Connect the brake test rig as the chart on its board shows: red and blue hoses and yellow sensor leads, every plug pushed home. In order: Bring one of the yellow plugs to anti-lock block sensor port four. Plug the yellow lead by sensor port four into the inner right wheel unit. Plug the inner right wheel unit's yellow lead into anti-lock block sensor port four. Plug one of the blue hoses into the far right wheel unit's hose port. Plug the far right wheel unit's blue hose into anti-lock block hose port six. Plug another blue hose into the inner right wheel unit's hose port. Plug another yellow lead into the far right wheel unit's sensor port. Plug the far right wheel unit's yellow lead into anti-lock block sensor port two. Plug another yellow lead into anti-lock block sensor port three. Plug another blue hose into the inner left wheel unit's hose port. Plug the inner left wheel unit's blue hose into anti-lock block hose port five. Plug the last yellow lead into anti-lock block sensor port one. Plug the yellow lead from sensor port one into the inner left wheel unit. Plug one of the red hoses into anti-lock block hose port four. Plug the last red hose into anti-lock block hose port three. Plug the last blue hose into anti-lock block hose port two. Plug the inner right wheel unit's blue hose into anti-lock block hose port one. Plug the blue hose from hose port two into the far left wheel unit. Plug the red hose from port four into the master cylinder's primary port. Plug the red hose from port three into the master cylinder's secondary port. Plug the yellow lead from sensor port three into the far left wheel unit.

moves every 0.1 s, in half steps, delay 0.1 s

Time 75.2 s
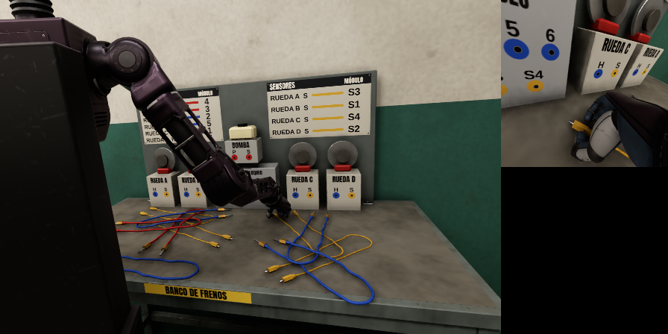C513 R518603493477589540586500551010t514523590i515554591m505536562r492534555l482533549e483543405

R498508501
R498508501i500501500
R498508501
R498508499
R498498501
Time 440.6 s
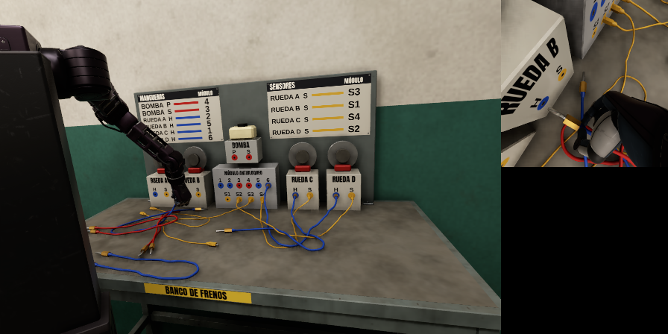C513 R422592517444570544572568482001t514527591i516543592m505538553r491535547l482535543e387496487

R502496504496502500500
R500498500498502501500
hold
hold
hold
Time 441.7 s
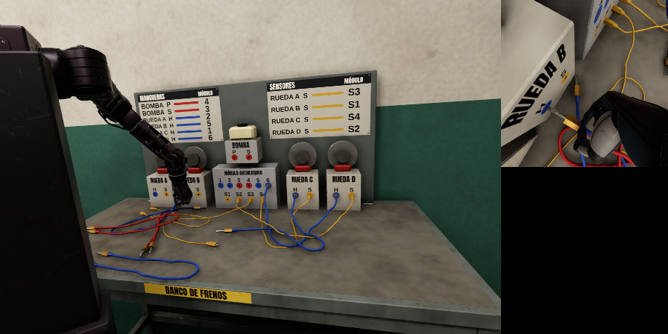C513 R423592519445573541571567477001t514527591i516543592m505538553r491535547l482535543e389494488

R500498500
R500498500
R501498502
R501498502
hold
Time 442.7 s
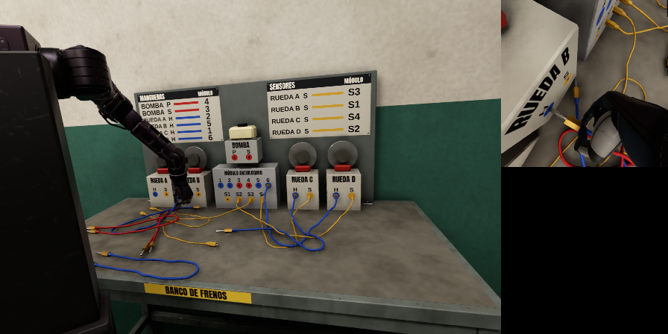C513 R423592520445573541571567477001t513527590i516543592m505538553r491535547l482535543e390494488

hold
hold
hold
hold
hold
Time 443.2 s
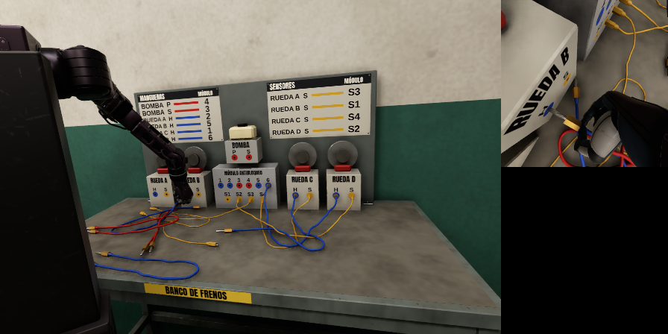C513 R423592520445573541571567477001t513527591i516543592m505538553r491535547l482535543e390494488

hold
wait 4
R498500501
hold
hold
R501500502
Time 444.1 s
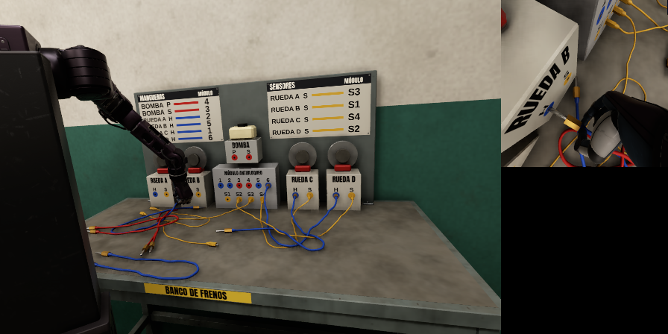C513 R423592520445573541571567477001t513527591i516543592m505538553r491535547l482535543e390494488

hold
R502498504
hold
R500498506
R497500499
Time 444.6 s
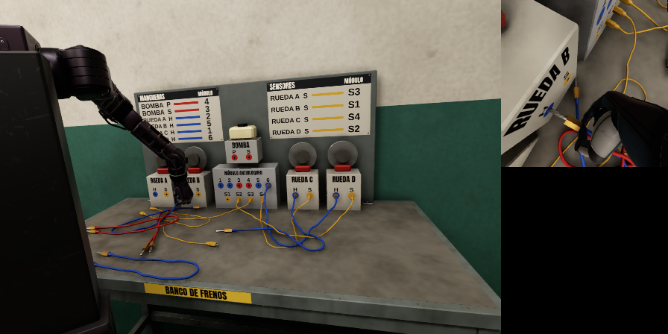C513 R423592520445573541571567477001t512527590i516543592m505538553r491535547l482535543e390495488

hold
hold
R500498500
hold
hold
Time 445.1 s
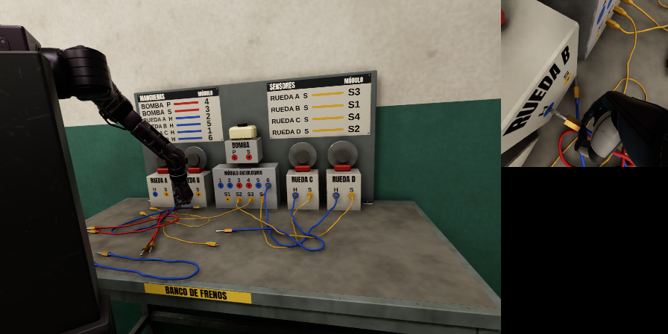C513 R423592520445573541571567477001t513527591i516543592m505538553r491535547l482535543e390495488

R497498499
R497498497
R496496495
R497496493
R500494494
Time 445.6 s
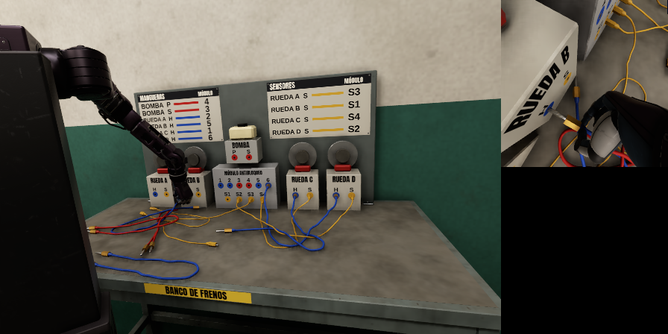C513 R423592520445573541571567477001t513527591i516543592m505538553r491535547l482535543e390494488

hold
Rt503514493r500501499
R498496496
hold
hold
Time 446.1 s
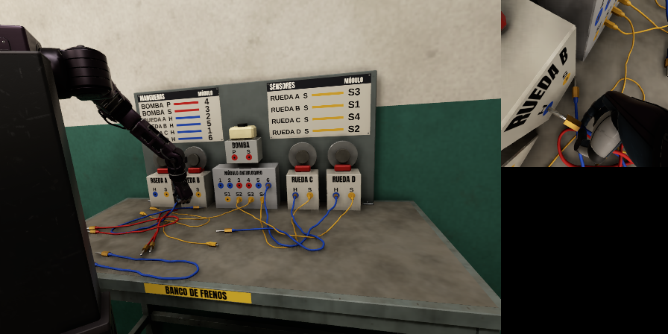C513 R423591520445573541571567477001t513527591i516542592m505538553r491536547l482535543e389494488

hold
R499500498
R500500500
R501498502
hold
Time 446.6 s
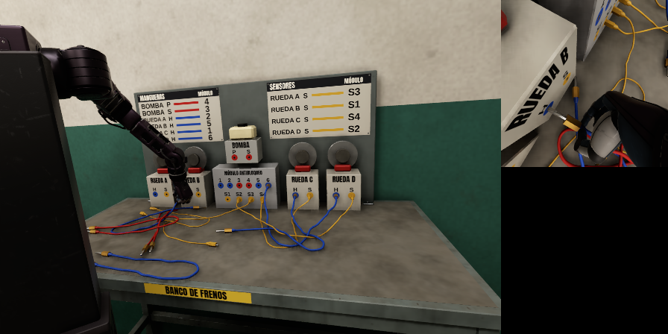C513 R423591520445573541571567477001t513527591i516542591m505538553r491536547l482535543e389494488

hold
R500498500
hold
R501498502
hold
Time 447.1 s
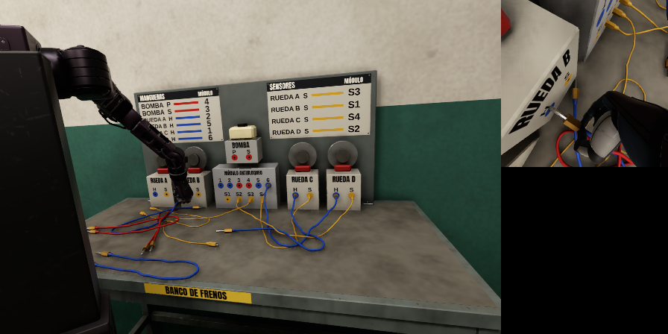C513 R423591520445573541571567477001t513526591i516542591m505538553r491536547l482535543e390494488

R499498503
R499498503
R500498504
R500498504
R500498504
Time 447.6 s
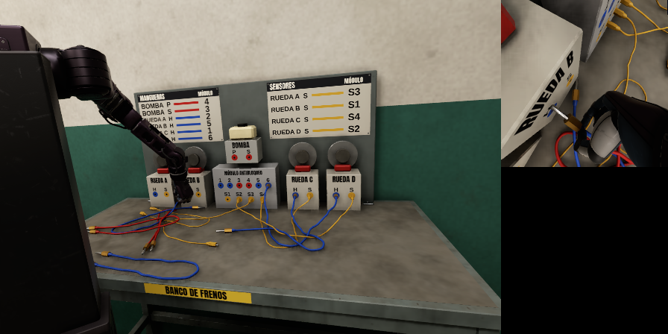C513 R423591521445573541571567477001t513527591i516542591m505538553r491536547l482535543e390494488

R500498504t503515491i502488492
R500498504
R502498504
R502498504
hold
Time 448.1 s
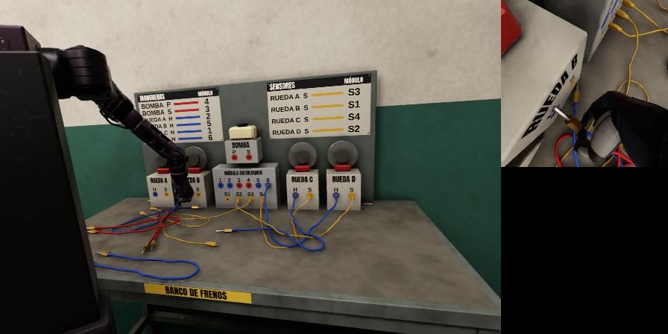C513 R424591523445573541571567478001t513527591i517542591m505538553r491536547l482535543e391494488

R499498503
R500500504
R500500504
R500500504
R500498504
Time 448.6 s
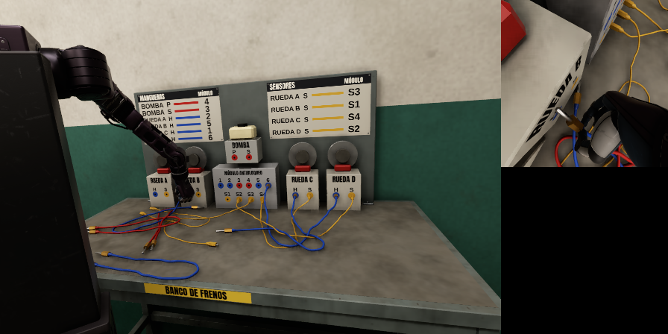C513 R424591524445573541571567478001t512527591i517542591m505538553r491536547l482535543e391494488

hold
hold
hold
R497498488
R495498478
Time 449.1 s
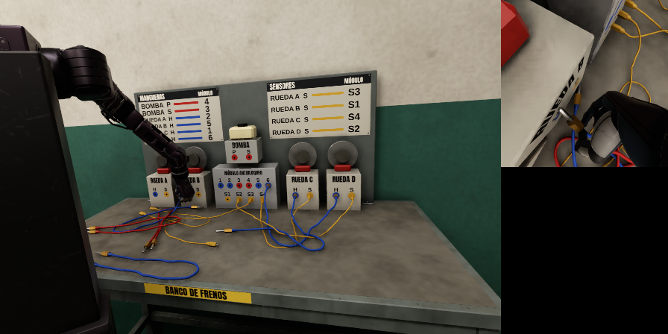C513 R424591524445573541571567478000t512527591i517541591m505538553r491536547l482535543e392495488

R489498468
R489498463499500498500t504515491i502489493
R494500468500506489500
R503500475500514483500
R511500478500518478500
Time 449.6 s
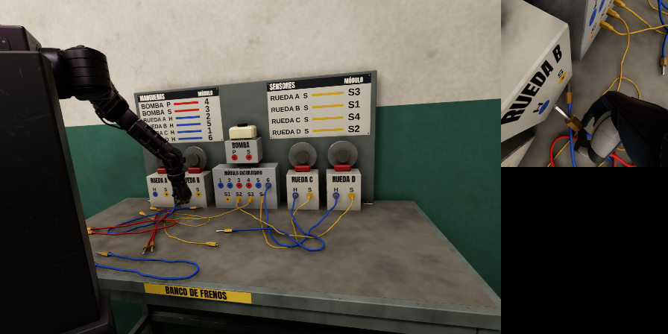C513 R423591518449575543573563476001t513527591i516541591m505538553r491536547l482535543e387494487

R518500480499518477500
R525504481498518475500
R529504482500518474500
R530504484501518476500
R531504485501518476500
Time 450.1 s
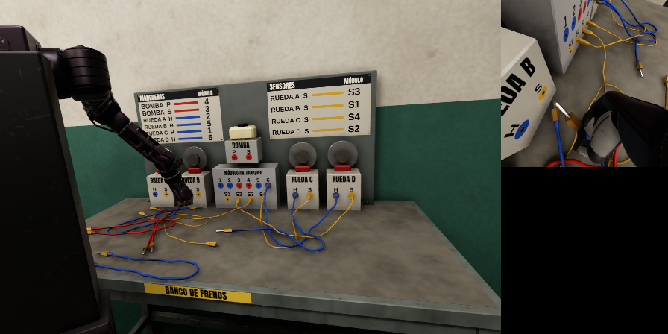C513 R429593513473583548580548463000t514527591i516541591m505538553r491536547l482535543e381495484

R532508487497518477500
R530508490495518476500e532490515
R528506495494516481500e517504506
R528504495495514483500
R529504492493516483500
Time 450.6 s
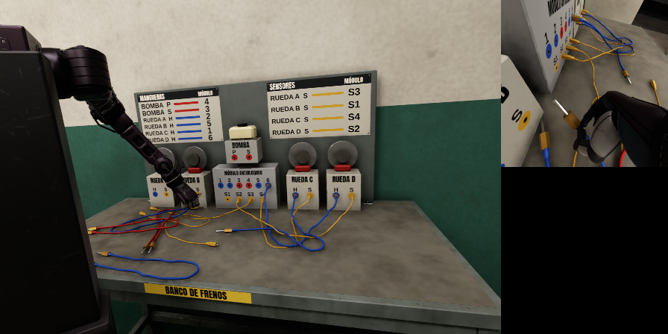C513 R437595512494587548581532451000t514527591i516541592m506538553r491536547l482535543e384495485

R529506492492518480500e470574458
R530510494491518478500t501513494i502491493e489570463
R531514496491518478500e504564468
R526516496492518480500e515558474
R517520495491516482500t502512494e522550480
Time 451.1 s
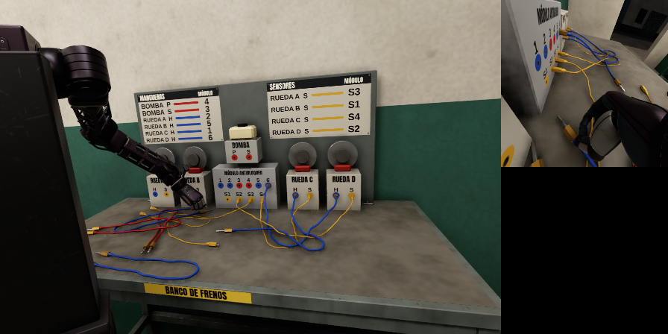C513 R446598511518590540576513437000t515531590i517539590m506538553r491536547l482535543e379512477

R511524495491512484500e526542485
R505524496493506488500e526532489
R502518499497502493500e521520494
R499510498498500496500i502491493
hold
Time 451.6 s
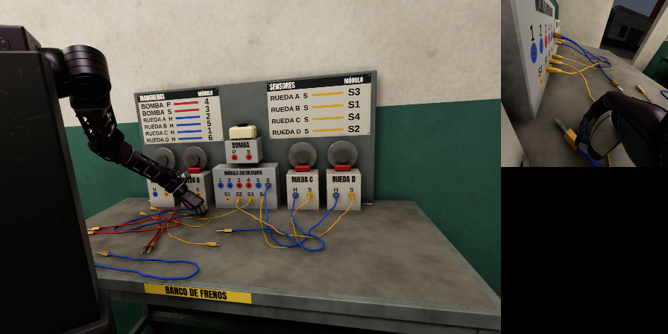C513 R449603510530590533573501431000t515532590i517539591m506538553r491536547l482535543e385521473

hold
hold
hold
R498498501t501511494i502492493r500500501
R497494499t500504498i500500498m500499503r500499502l500500501e497490508
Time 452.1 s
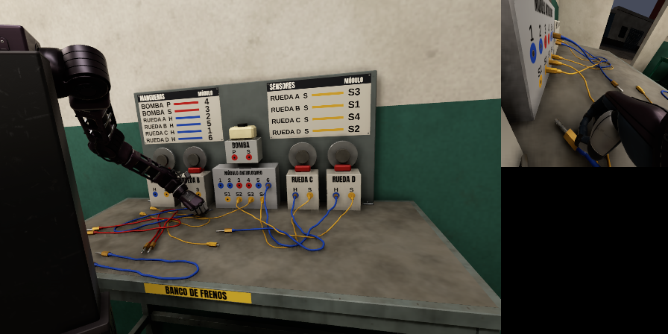C513 R449603510530590533573500431000t515532590i517539591m506538553r491536547l482535543e385521473

R497486497t500495501i499511500m500499507r500498505l501499505e492480512
R498478494t500490501i498516501m500499506r500499507l501498507e487476512
R497476493t500490502r500499506e489476509
R497482493t500493500m500500502e491480510
R498488494m500500504r500500502l500500501e497484508
